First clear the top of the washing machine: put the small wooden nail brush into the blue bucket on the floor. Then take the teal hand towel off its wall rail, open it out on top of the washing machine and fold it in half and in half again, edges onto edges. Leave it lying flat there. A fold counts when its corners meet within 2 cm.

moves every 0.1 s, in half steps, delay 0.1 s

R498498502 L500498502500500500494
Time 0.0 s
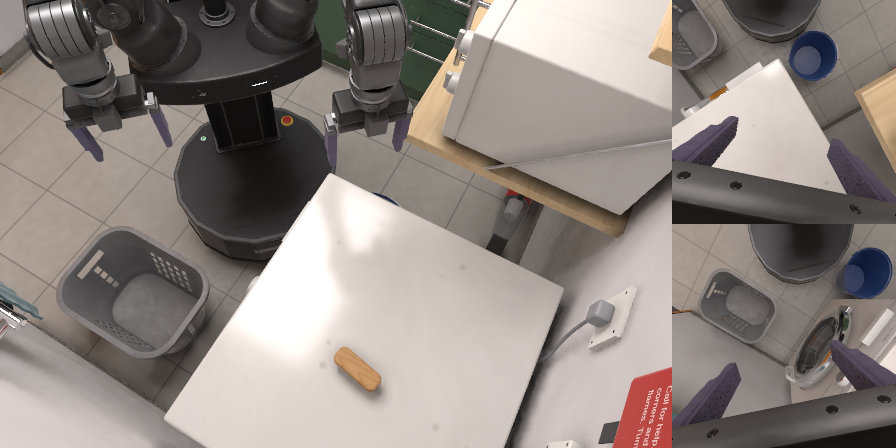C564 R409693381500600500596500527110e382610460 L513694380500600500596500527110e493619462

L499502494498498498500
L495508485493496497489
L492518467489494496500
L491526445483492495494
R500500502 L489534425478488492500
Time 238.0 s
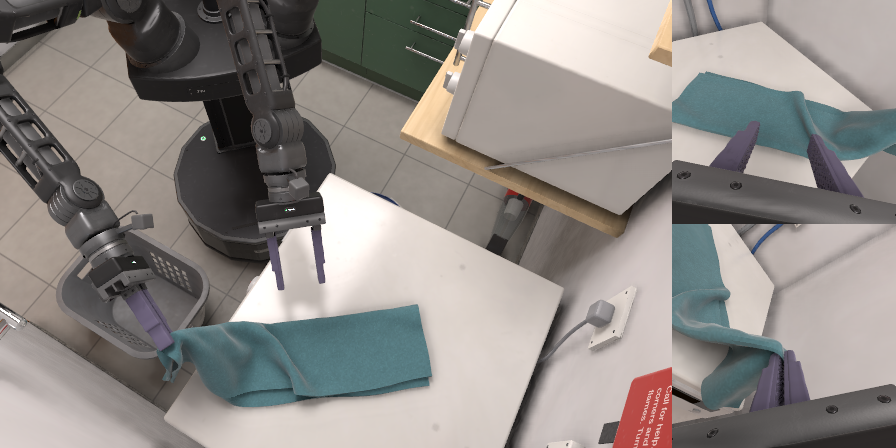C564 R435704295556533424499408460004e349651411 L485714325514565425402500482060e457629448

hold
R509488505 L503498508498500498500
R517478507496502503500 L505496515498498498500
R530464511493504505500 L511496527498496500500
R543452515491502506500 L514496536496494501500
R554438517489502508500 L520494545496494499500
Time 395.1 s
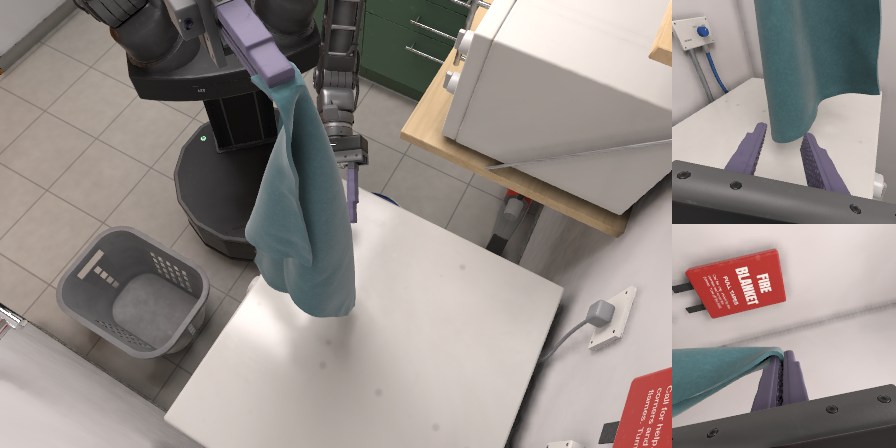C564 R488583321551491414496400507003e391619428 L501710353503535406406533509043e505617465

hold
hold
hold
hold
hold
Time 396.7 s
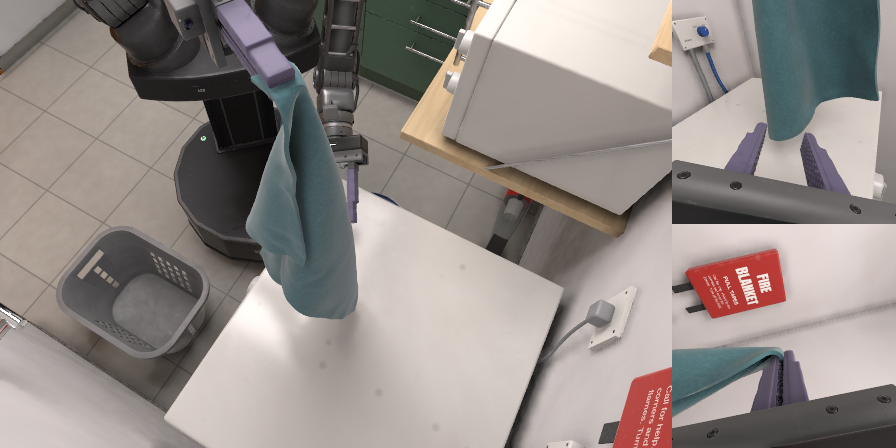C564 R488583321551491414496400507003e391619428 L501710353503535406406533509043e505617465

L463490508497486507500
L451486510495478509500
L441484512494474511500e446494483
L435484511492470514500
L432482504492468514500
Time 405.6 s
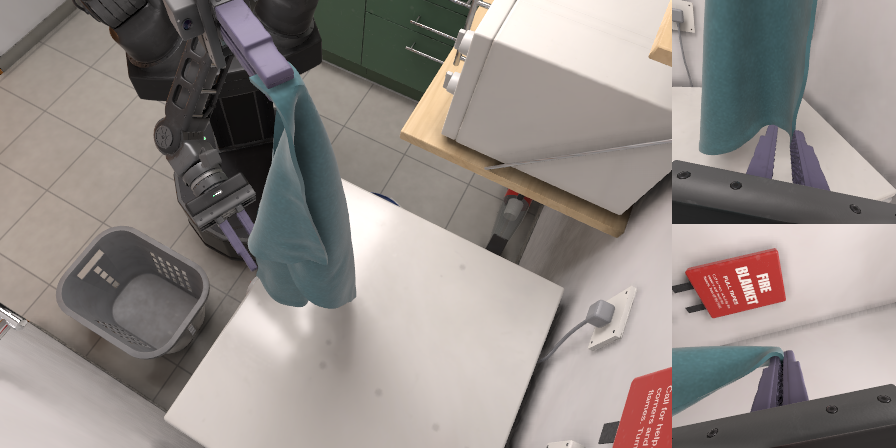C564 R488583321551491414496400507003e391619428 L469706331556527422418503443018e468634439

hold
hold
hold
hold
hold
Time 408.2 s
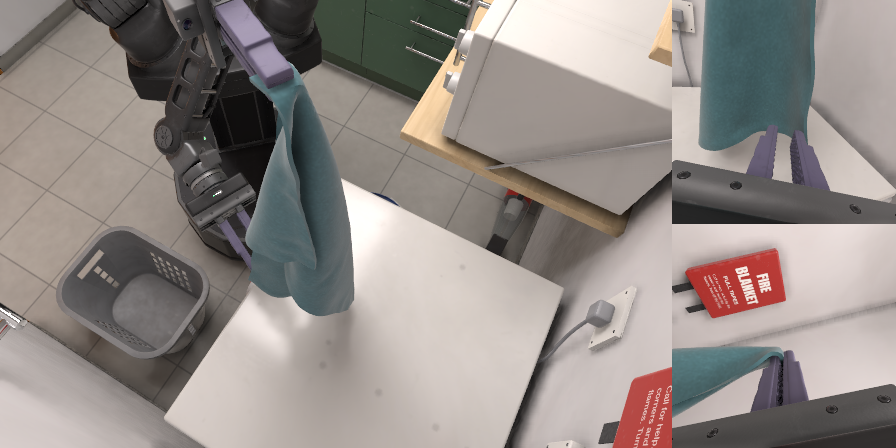C564 R488583321551491414496400507003e391619428 L469706331556527422418503443018e468634439

hold
hold
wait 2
L499498506500502500506
R501498504500502500500 L498500511500502500512
R501498504500504500500 L496500513e493494507
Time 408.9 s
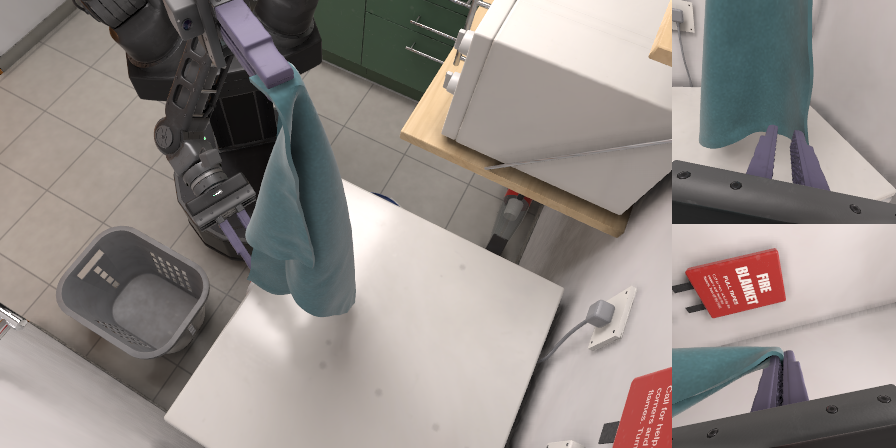C564 R488583321551491414496400507003e391619428 L469706331556527421418503443018e468634439

R502498502500504500500 L494500515500502500518
R502500502500504500500 L493500519502502502500
R502502502500506500500 L494502523502502502508
R502502502500508500500 L493504528500502500500
R500502502500510500500 L491506530500502500500
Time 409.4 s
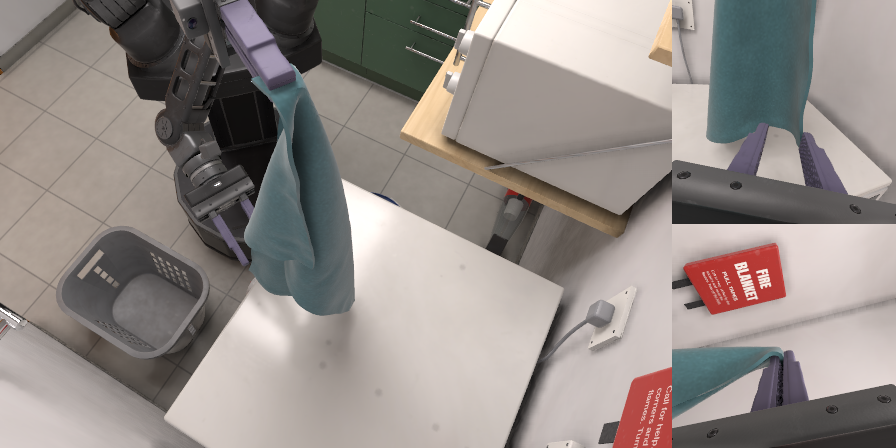C564 R488584320547492412496400507003e393619428 L467707335554528421417503445040e467632441

R500502502500510500500 L491504532500504500500
R502504502500510502500 L491504532500504500503
R504508501500512502500 L493508532502504502500
R504508499500512500500 L493510532
R504508501500512500500 L495510529500502500500
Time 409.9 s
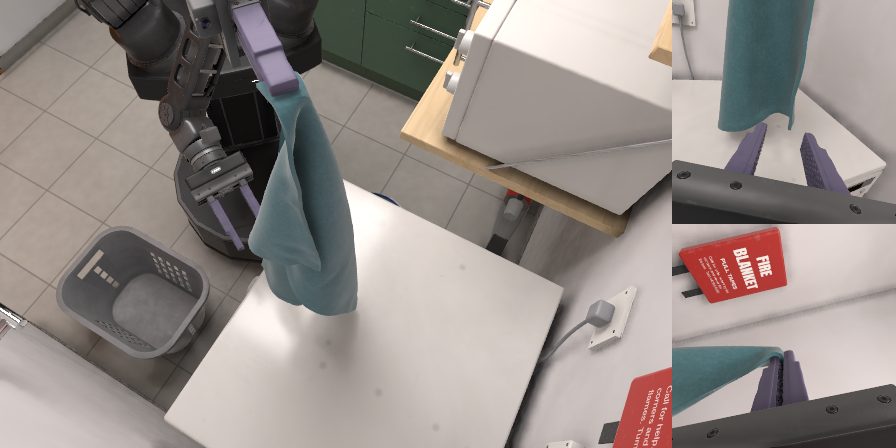C564 R489585320538493408497400506003e398620428 L464709344551529419415503448043e468628444

R502512502500514500500 L497512527500504500504
R502512502500514500500 L500512524502504500500
R502512502502514500500 L501512520502504500500
R502514502502512500500 L503512516
R502516502500512502500 L504512513500502502503
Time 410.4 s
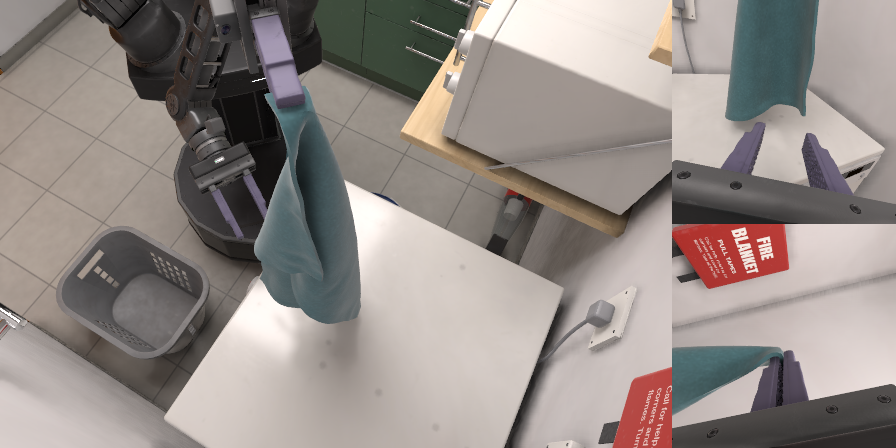C564 R490589319526494404498400506003e405622428 L464713350548530417413504451047e468627446

R500516502500514502500 L506514513
R503516504500514500500 L506514511500502500500
R502514502500512500500 L506514511500504500500
R502514502500510500500 L506512509
R503512504502510500500 L506510509500502500500
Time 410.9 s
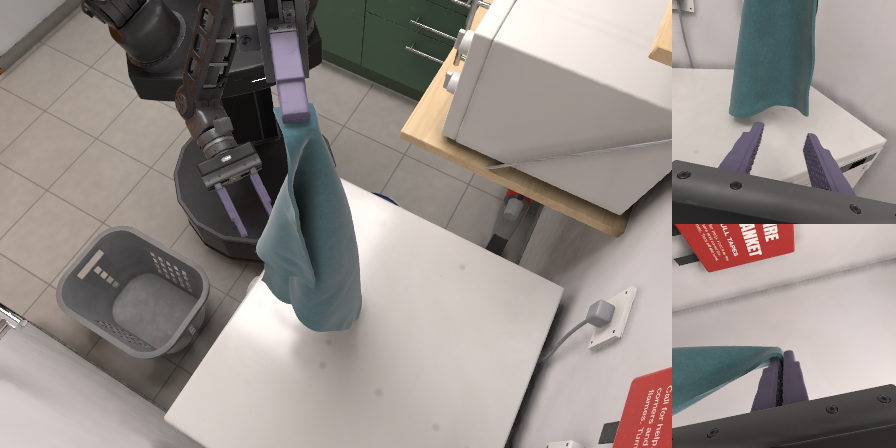C564 R490594319515495401499400505003e412625428 L465717353545531416412503453050e469627445

R501512504502510500500 L506510509
R501510504500508500500 L503506508502502500500
R500506502500506500500 L503506506
R500506502500506502500 L503504506
R500504502 L501504506
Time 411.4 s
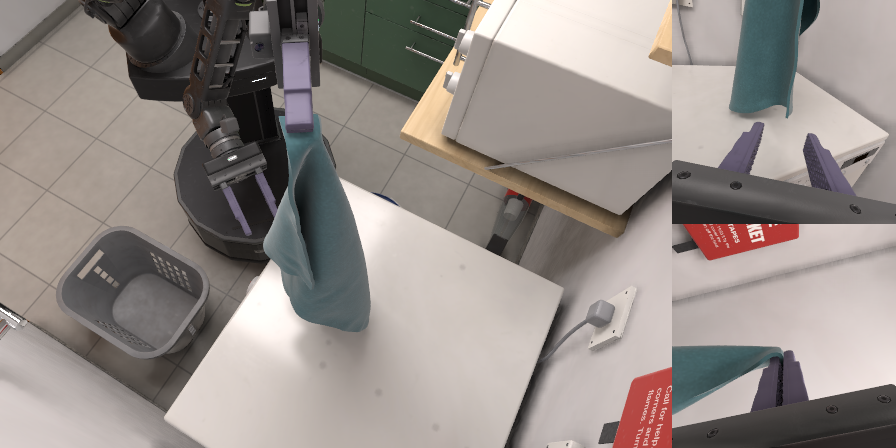C564 R491597319507496400499400503003e418628428 L467719355544531416411504455050e470627445

R501502504500502500500 L501502504
R498502502500502500500
R498500502 L500500502
hold
hold
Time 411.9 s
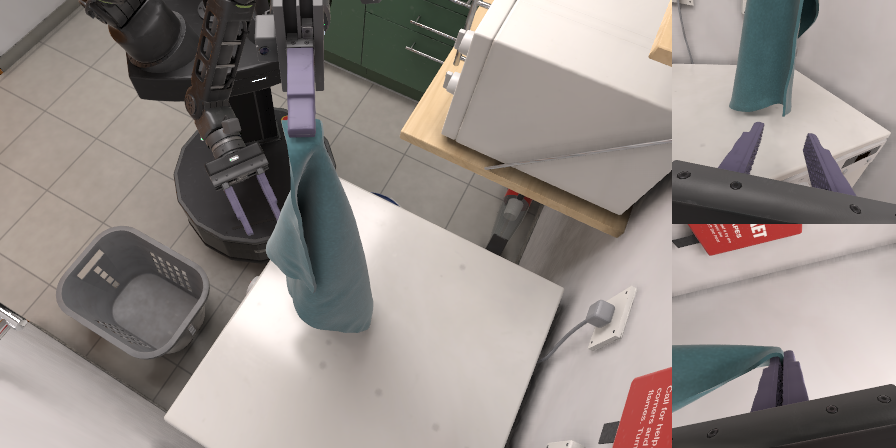C564 R491599319505497400500400503003e420629428 L467721355544532416411504455050e470628445

L498498502
hold
hold
hold
hold
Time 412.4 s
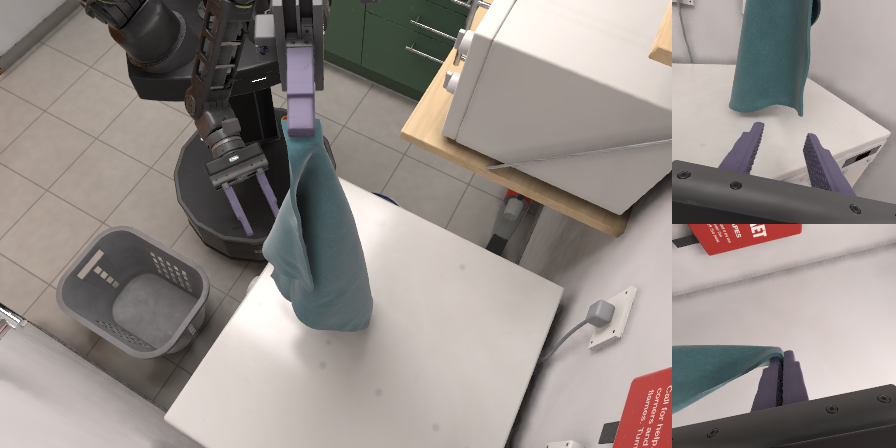C564 R491599319505497400500400503003e420629428 L467721355544532416411504455050e470628445

hold
hold
hold
hold
hold
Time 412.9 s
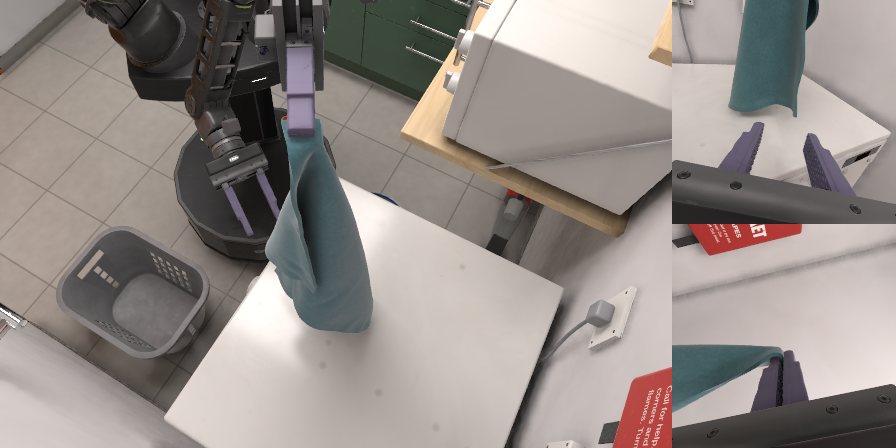C564 R491599319505497400500400503003e420629428 L467721355544532416411504455050e470628444

hold
hold
hold
hold
hold
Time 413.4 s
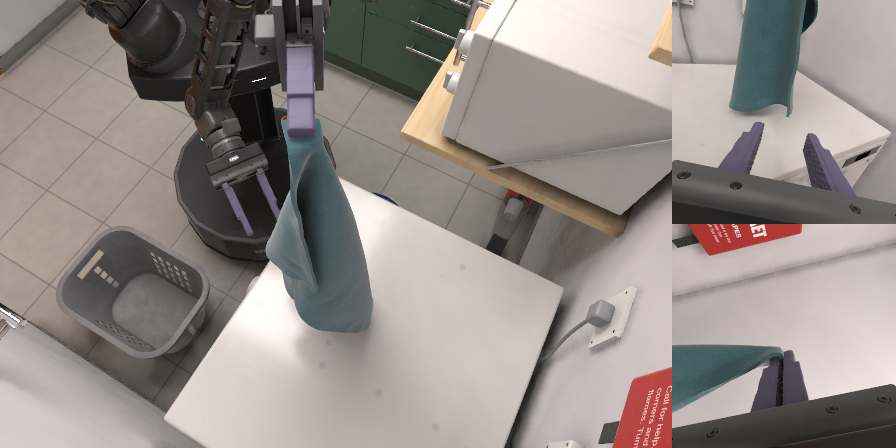C564 R491599319505497400500400503003e420629428 L467721355544532416411504455050e470628445

hold
hold
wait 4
L503498493498502500496
L505500483496502499492
L511500470
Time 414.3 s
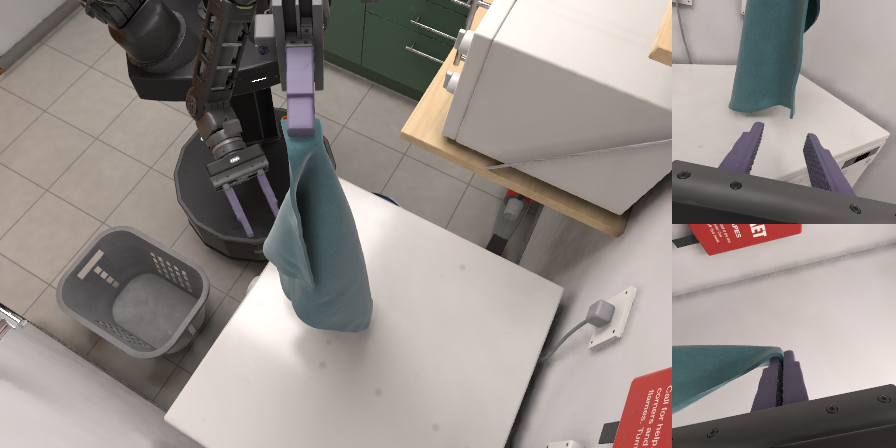C564 R491598319505497400500400503003e420629428 L467721354543531415411503455050e470628444

L515502459495502497488
L516502451493502497500
L516502451493502497494
L517502457494502499500
L516504463496502499495e498518486
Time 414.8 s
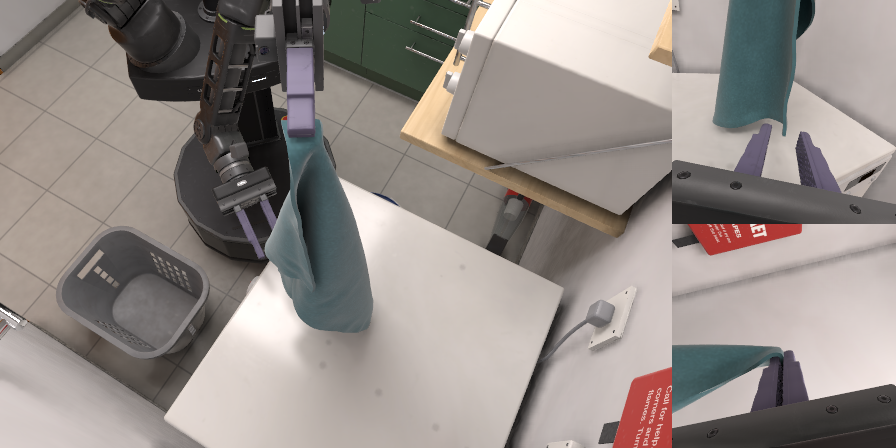C564 R491599319505497400500400503003e420629428 L472722341543525413410503456032e470633439

L513504469
L510504474500500500497
L512504478500500500500
L513504480
L507504485
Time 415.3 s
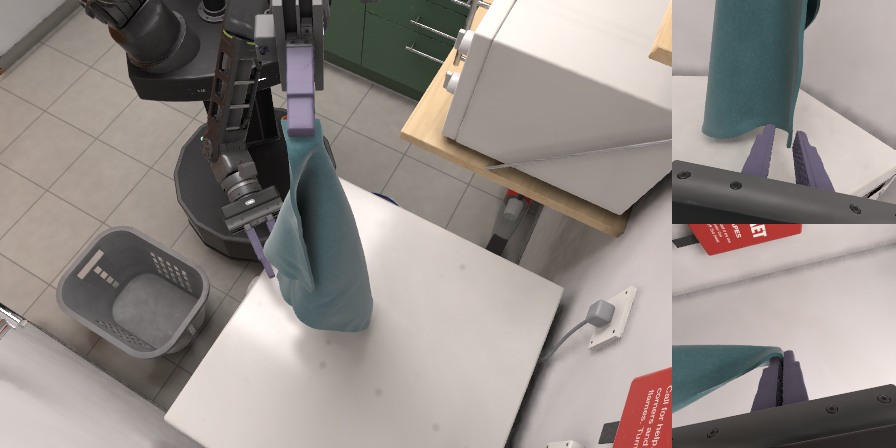C564 R491598319505497400500400503003e420629428 L476723333543524413410503456024e470638436

L503502491
L502500498
hold
hold
hold
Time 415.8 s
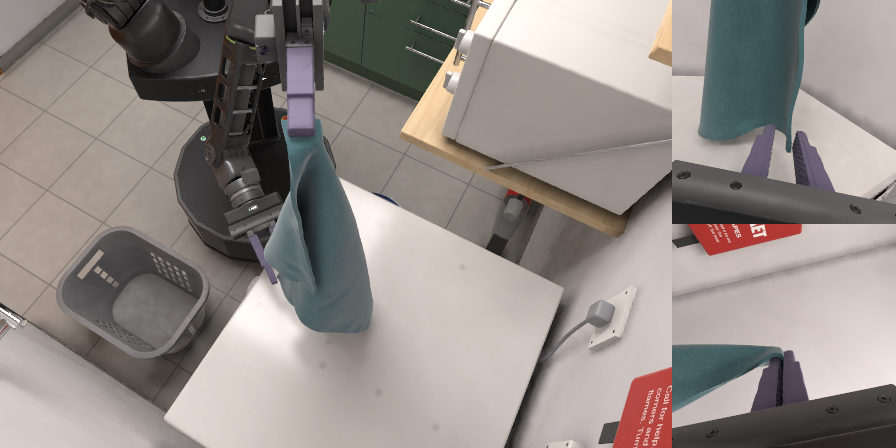C564 R491598319505497400500400503003e420629428 L477724331543524413410503457024e471639434

hold
hold
hold
hold
hold
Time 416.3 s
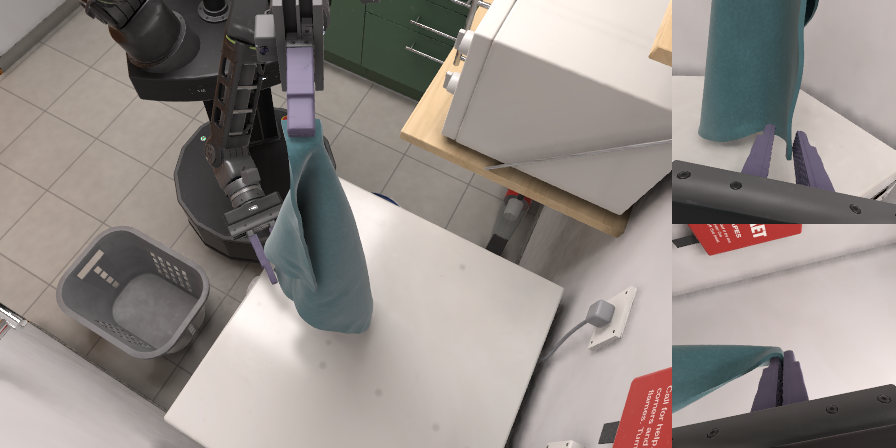C564 R491598319505497400500400503003e420629428 L477724331543524413410503457024e471639434

hold
hold
hold
hold
hold
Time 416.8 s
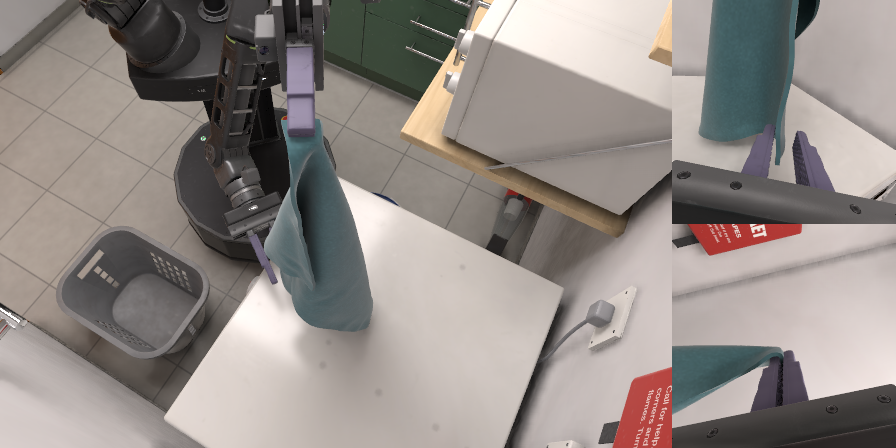C564 R491598319505497400500400503003e420629428 L477724331543524413410503457024e471639434

hold
hold
hold
hold
hold
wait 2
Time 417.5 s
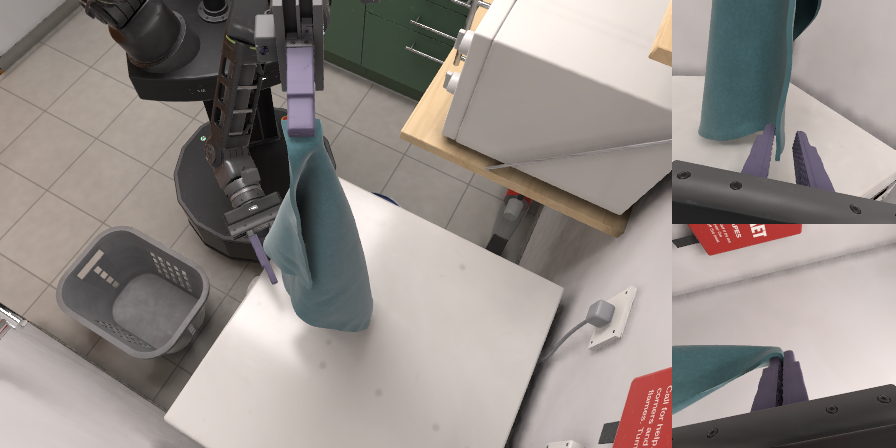C564 R491598319505497400500400503003e420629428 L477724331543524413410503457024e471639434

hold
hold
hold
hold
hold
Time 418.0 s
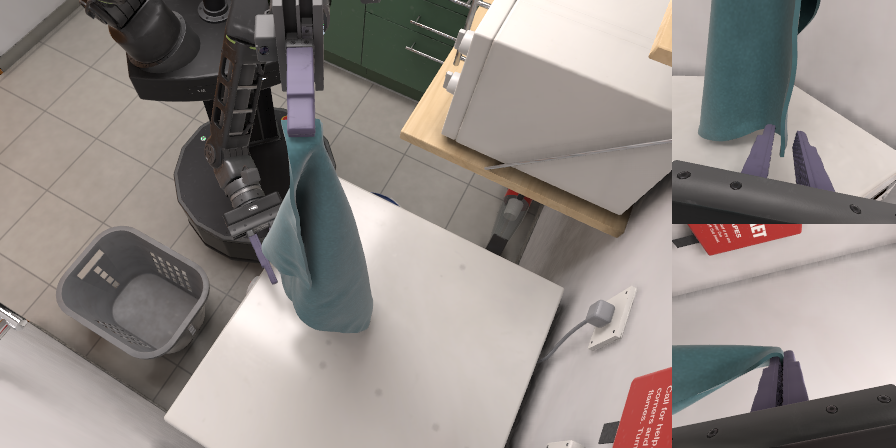C564 R491598319505497400500400503003e420629428 L477724331543524413410503457024e471639434

hold
hold
hold
hold
hold
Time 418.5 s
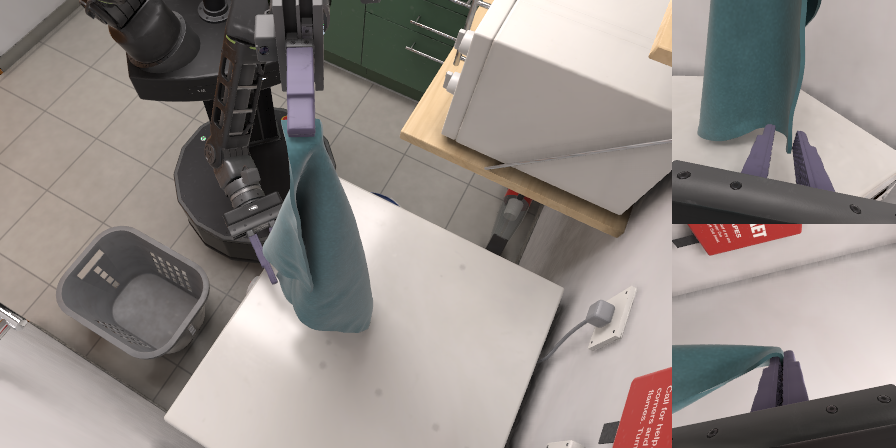C564 R491598319505497400500400503003e420629428 L477724331543524413410503457024e471639434

hold
hold
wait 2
L501500496
L504502489
L507506483
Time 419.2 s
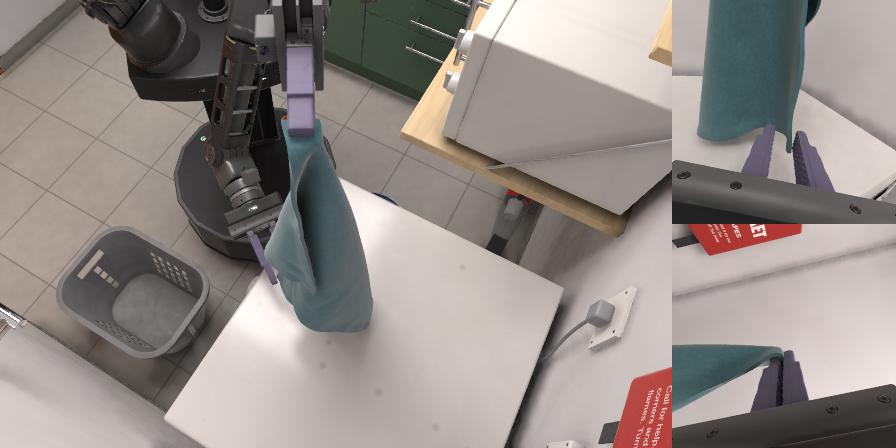C564 R491598319505497400500400503003e420629428 L477724330543524413410503457024e471640434

L509508480
L507506485
L504504489
L503500493
L502500500
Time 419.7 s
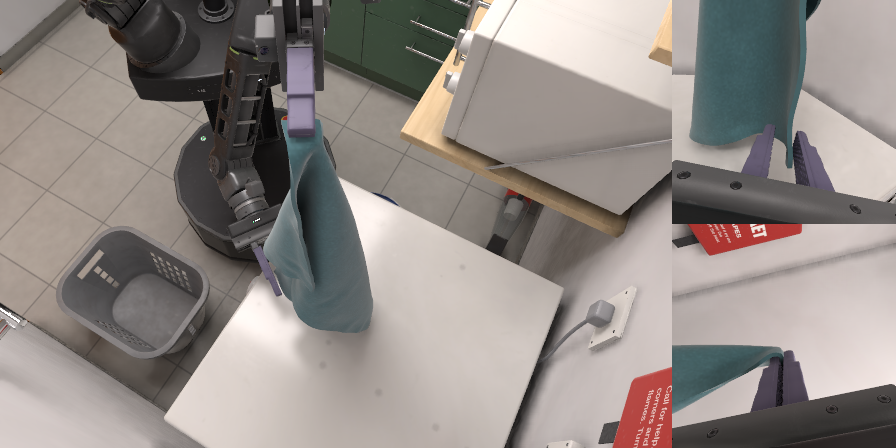C564 R491599319505497400500400503003e420629428 L479726325543524413410503456024e472643432

hold
hold
L498498502
L498498502500500500476
hold
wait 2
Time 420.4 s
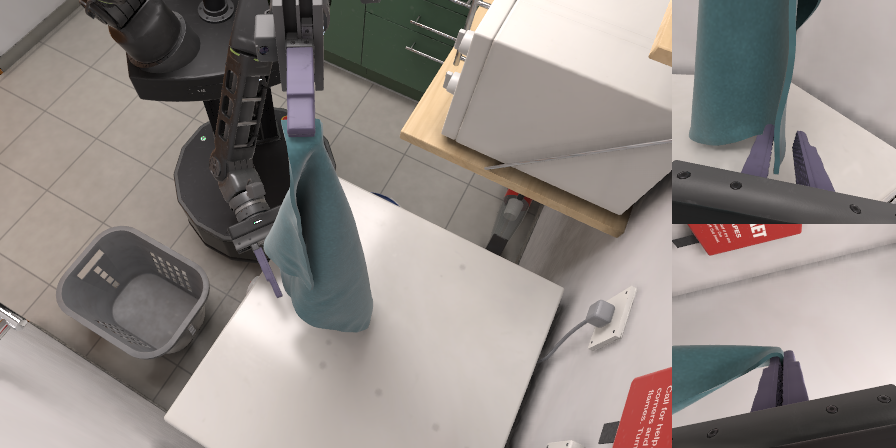C564 R491598319505497400500400503003e420629428 L479727325543524413410503457024e472643432

hold
hold
hold
hold
hold
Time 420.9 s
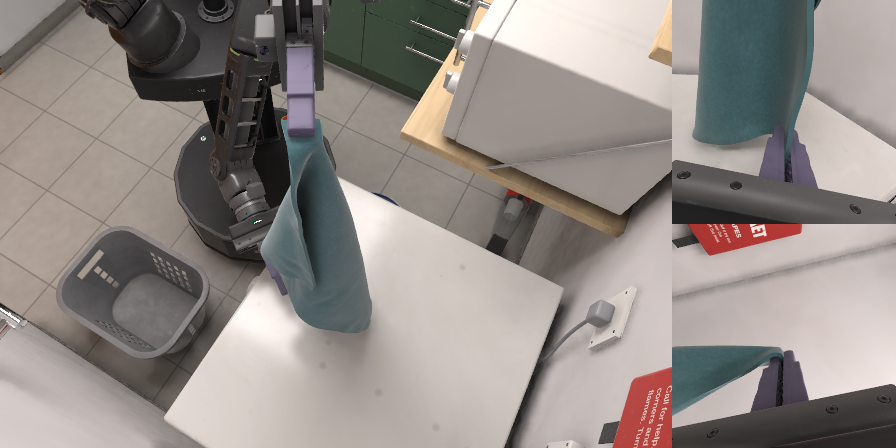C564 R491598319505497400500400503003e420629428 L479727325543524413410503457003e472643432

hold
hold
hold
R496494503 L503490508500502498500
R496492501 L511482514501502496500
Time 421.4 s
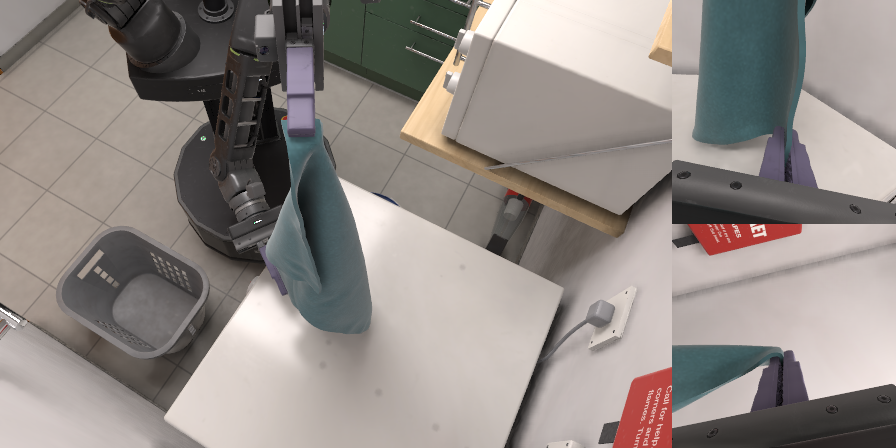C564 R491598319505497400500400503003e420629428 L479727325543524413410503457003e472643432

R494486501500498500500 L518470523505504491500
R492482499500496500500 L524460532506506487500
R487476498500496498500 L529448542507508485500
R487476498500496500500 L536442545509508482500
R486480498500496500500 L542442544511508480500e525444552
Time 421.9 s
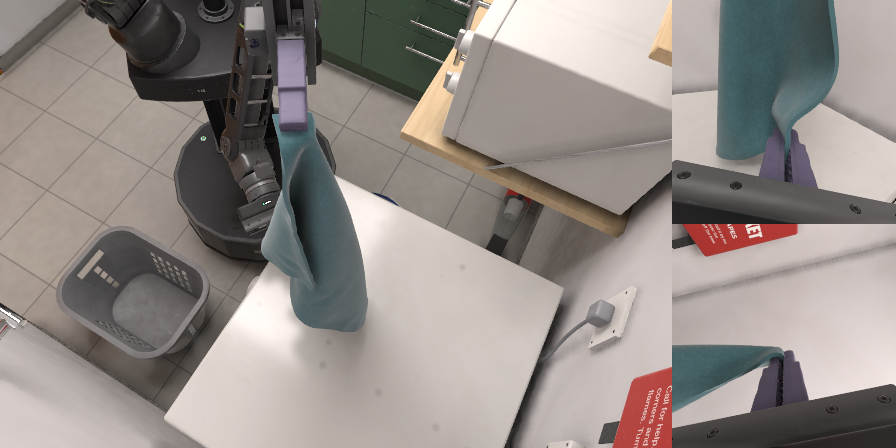C564 R489595318507497400499400503003e418629428 L484717332541524412409514462003e477633439

R481488497500496500500 L547442539512508476500e524448555
R475498496502496502500 L554444531516506473500
R471508497507498503500 L559448526517506471500
R467514500507500503500 L563448524519506468500
R467518500507500503500 L567448521521504468500
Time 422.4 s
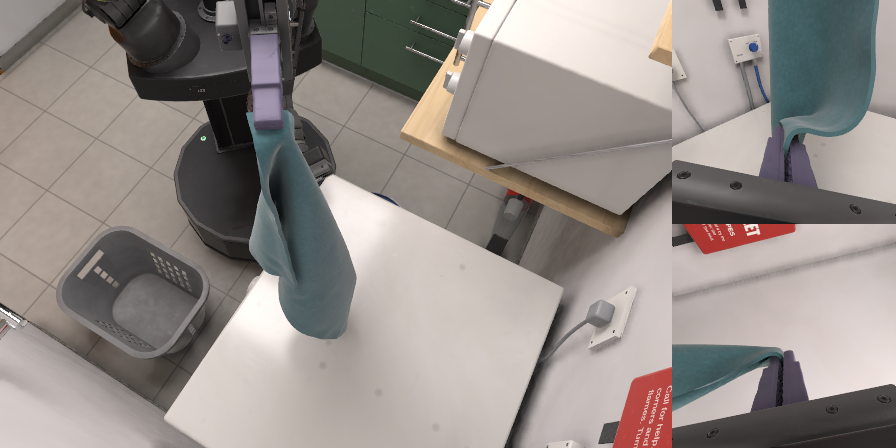C564 R484593316510499400501400501003e411625427 L499702342540526412413540472003e485619454

R465518498507500503500 L566448519521504468500
R465518498509500503500 L566448519521506466500
R465522500509500503500 L568448519521504466500
R466528502509500503500 L567450515521504468500
R462536504511502504500 L566452509523504470500
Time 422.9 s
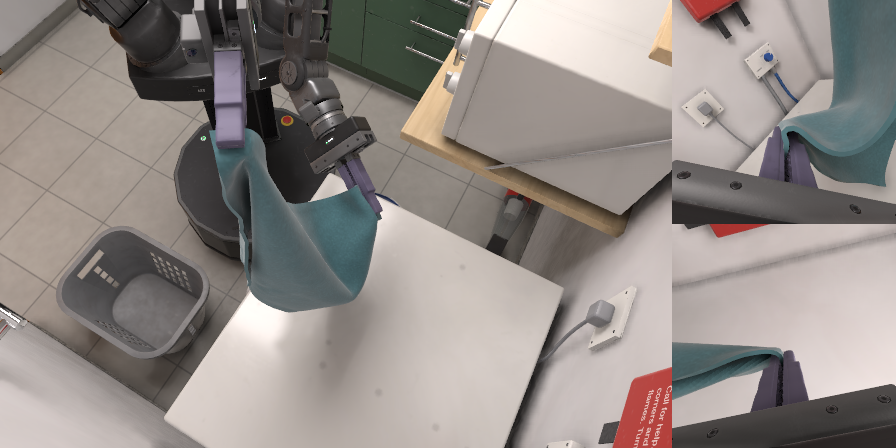C564 R475599316510506401503400494003e401621428 L518688347545530416429569487003e493612469

R461546507513504504500 L570454504525502469500
R461558509515504504500 L573454500525502469500e496496511
R459564511515504506500 L574456495525502469500
R457568511515504506500 L574456493525500469500
R460570513517504503500 L574456493527500469500
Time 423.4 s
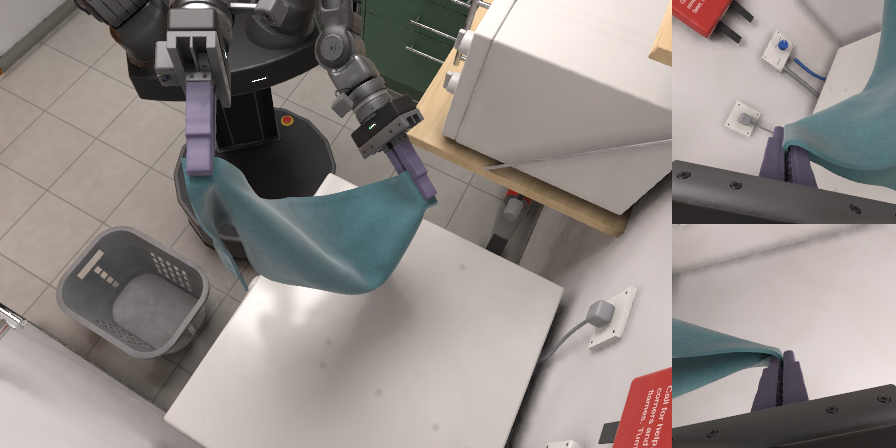C564 R464613317507517402507402483003e391618431 L538676347552535422452587507003e494611474

R462572513517506503500 L570460494526502471500
R462572515517506503500 L566464495524504474500
R466574516517506503500 L562472497520506476500
R468578516519508503500 L557480498519508481500
R470580517519510503500 L553486501518510485500
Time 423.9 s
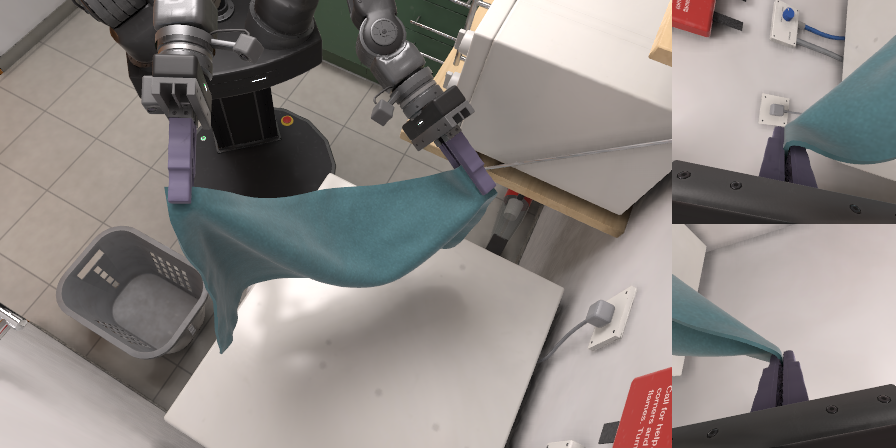C564 R454634320501532405509406468003e383616433 L558666345560538429476592529003e493612470

R470580517519512503500 L549490502516512487500
R474572517516510501500 L543492503512512488500
R480560514513508502500 L533494502510510490500
R486542511511506502500 L523494502509508492500
R489526508508504501500 L514496502505506495500
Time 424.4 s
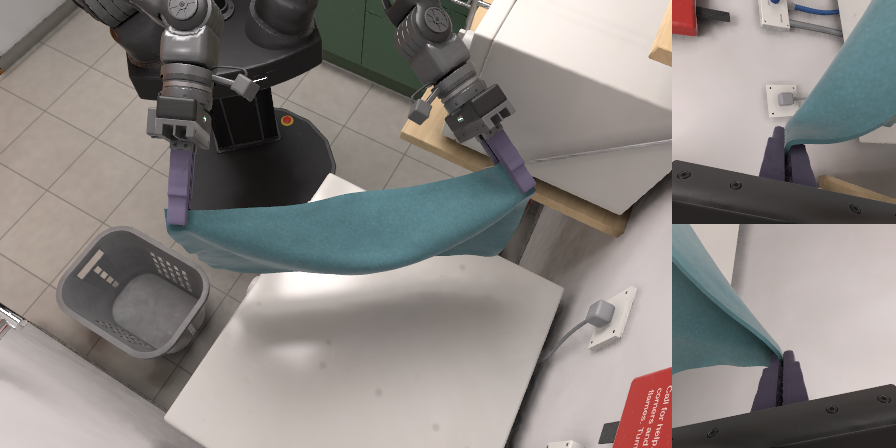C564 R447655324492546411507412454003e383616432 L571664345558541429490589544003e499614468

R493512505 L506498501
hold
R498498502 L496498503500500498500
hold
hold
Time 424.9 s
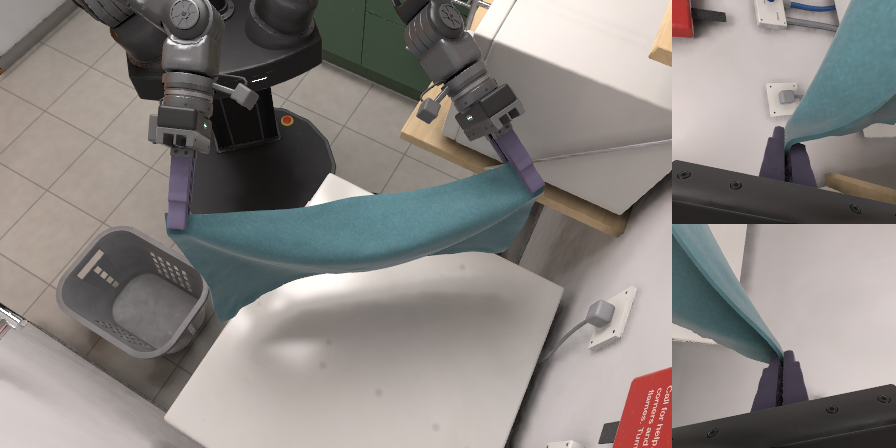C564 R446659325491549413507413450003e383616432 L573664345557541429493589546003e500614468

hold
hold
hold
hold
hold
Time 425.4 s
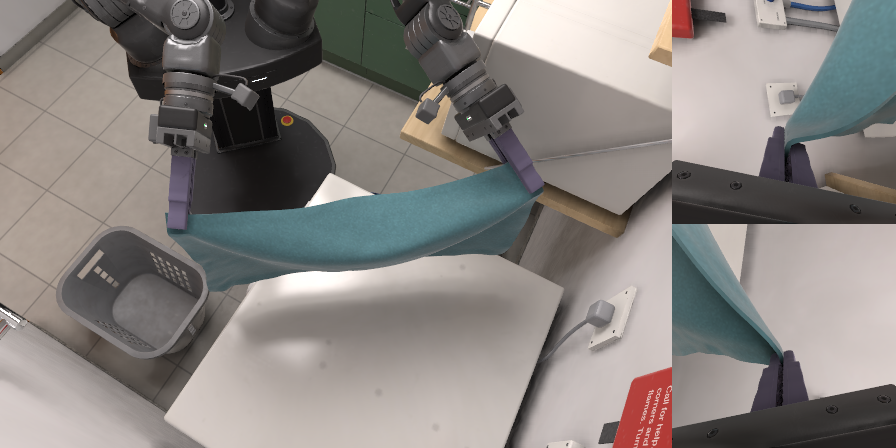C564 R446659325491549413507413450003e383616432 L573664345557541429494589546003e500614468

hold
hold
hold
hold
hold
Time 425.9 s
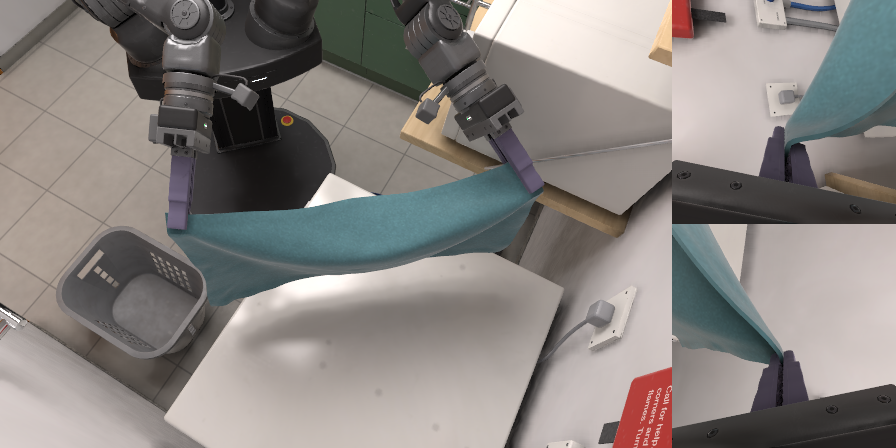C564 R446659325491549413507413451003e383616432 L573664345557541429494589546003e500614468

hold
hold
hold
hold
hold
